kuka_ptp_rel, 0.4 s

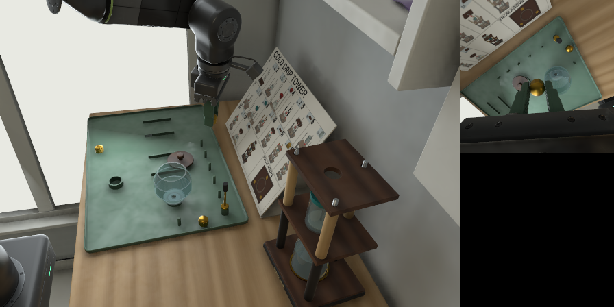R joints -29 34 71 6 73 -125, 552 224 252, -2 10 -99, -46 -88 -8, 25. Torso joints 511. Base. Camera 416 -498 734, 19 76 -62, 97 -22 3

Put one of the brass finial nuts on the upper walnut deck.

PTP_REL {A1 9.93, A2 -0.25, A3 -4.27, A4 -2.72, A5 5.48, A6 -16.10}
GRIP(0.7)
